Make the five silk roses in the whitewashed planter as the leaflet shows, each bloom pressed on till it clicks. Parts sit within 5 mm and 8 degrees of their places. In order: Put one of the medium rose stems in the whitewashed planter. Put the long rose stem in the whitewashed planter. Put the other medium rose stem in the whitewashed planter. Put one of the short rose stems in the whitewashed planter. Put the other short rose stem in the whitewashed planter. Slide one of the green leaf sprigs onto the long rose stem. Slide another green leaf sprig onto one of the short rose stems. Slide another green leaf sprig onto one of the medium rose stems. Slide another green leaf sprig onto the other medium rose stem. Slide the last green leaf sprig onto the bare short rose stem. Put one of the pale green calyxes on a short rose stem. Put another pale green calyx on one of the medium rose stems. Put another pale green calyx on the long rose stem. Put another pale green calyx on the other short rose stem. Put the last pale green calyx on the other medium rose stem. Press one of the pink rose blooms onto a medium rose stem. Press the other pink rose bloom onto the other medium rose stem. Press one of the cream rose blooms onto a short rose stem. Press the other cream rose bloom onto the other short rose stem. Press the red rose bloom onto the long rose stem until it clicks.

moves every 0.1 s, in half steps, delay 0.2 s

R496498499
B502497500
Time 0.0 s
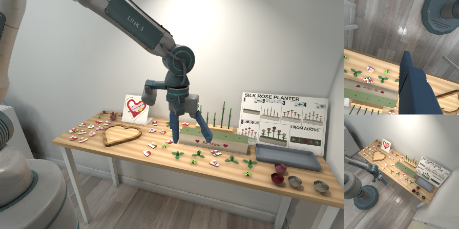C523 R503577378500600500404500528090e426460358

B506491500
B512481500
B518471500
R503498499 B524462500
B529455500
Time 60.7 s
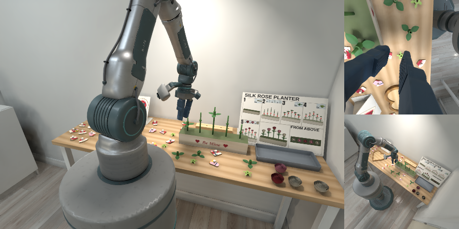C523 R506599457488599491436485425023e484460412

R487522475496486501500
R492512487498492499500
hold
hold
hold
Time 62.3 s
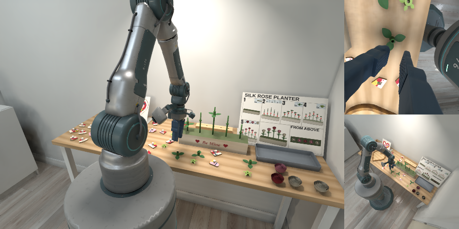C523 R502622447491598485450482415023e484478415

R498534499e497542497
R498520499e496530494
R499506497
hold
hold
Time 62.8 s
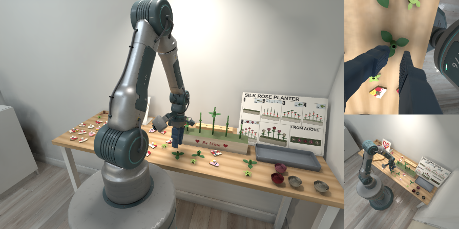C523 R502630447491598485450483415023e484486413

hold
hold
R498514499
R498528499
R498528499
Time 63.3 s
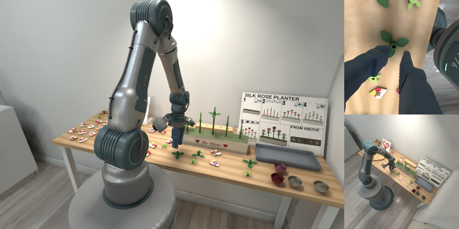C523 R502631447491598485450483415023e484486414

R498514499
R498504499
hold
hold
hold
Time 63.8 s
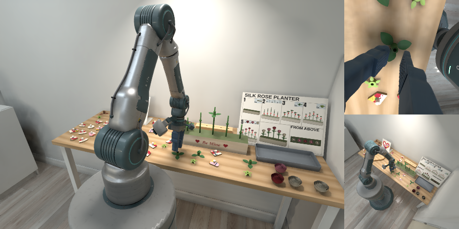C523 R502635448491598485450482415023e486488418

R505514497
R510530495
R508538496
R503532499500500500493
R500518500
R501506503
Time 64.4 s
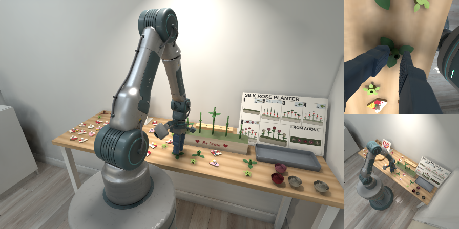C523 R503641447491598485450482415023e489492422

hold
hold
R499498497
R499498497500500500484
hold
hold
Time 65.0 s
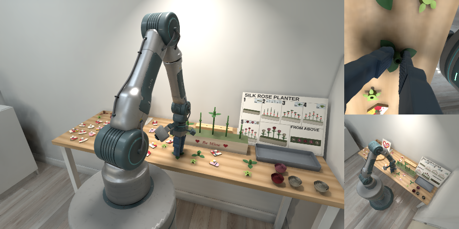C523 R504643448491598485450482415016e490493423

hold
hold
hold
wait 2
R501466509500504500500
R504430518500508500500
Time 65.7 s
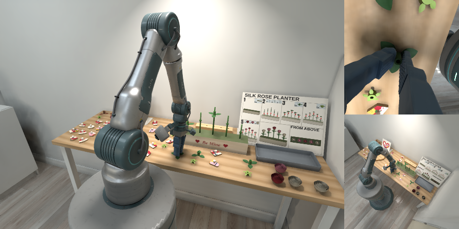C523 R504643448491598485450482415012e490493423

R507398528501510498500
R510390533500512500500
R518384540500514500500
R525382544500514500500
R530382548500514500500
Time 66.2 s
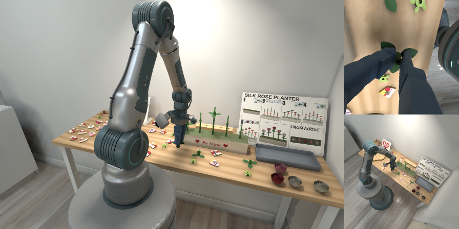C523 R505623454490598486443483420012e483484411

R535384552500514500500
R549394555500516500500
R563408557500516500500
R581436559500516500500
R589462560500514500500
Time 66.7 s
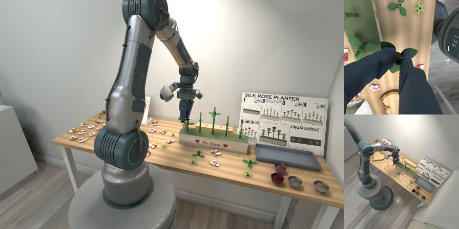C523 R515595467488599487433483428012e482482406

R575494547500512500500
R550512532501508498500
R525516515501506498500
R510508508
R504502501
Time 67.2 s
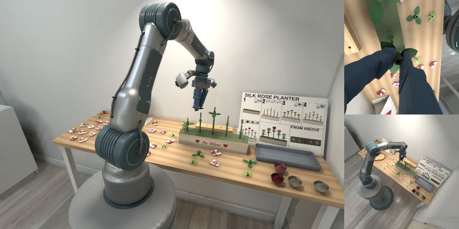C523 R533591479487598488426482435012e491489415

R500500500
hold
hold
hold
R505502491
R511506485500502500500
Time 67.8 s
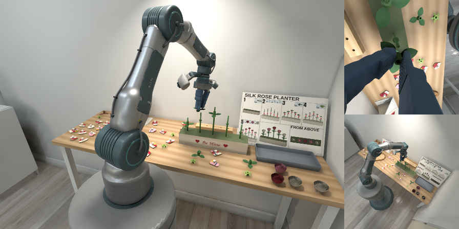C523 R534592479487598488426482435012e492489416

R512508483
R508508488
R502512494
R499518497
R496514499
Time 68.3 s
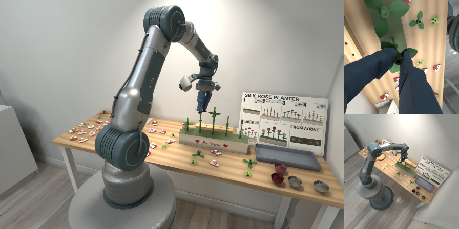C523 R536594477486598488425482436012e494490415

hold
hold
hold
R498518499503500497500
R496538501506500494500
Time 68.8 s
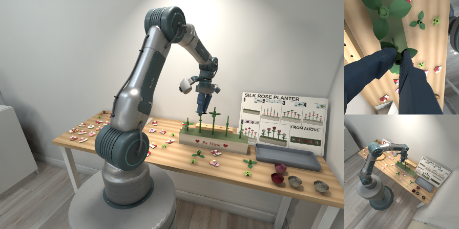C523 R536597477487598489425482436012e494490416

R496548499507500492500
R497540497507500492514
R497522497504500495511
R496506499
hold
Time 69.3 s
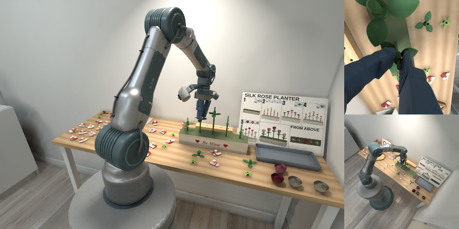C523 R536606477492599493424489435026e494490416

hold
hold
R495476496
R494450494
R496424494
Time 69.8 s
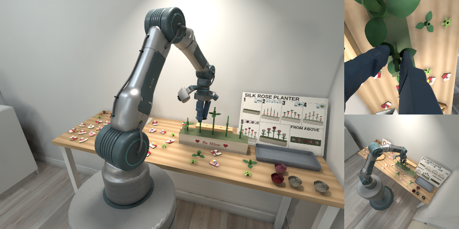C523 R536604477492599493424489435023e493490416

R495420490500502500500
R484442459500516500500
R472476421499532502500
R466514395499542504500
R469542392497546503500
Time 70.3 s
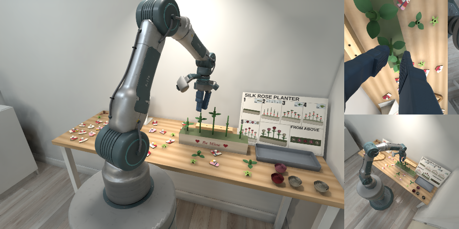C523 R533591469491599494418489444023e487483405

R475570405497546503500
R482586422497546503500
R489602446498548506500
R493612470499550504500
R502616501499550504500
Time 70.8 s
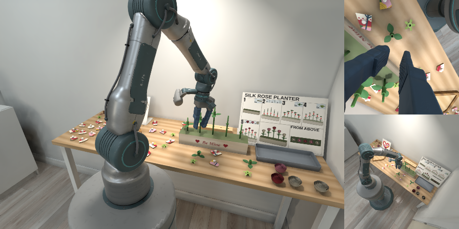C523 R528609447486599497403485482023e488481399

R506610521499546502500
R507586528501536503500
R505554523502524501500
R504526514503514499500
R500512506
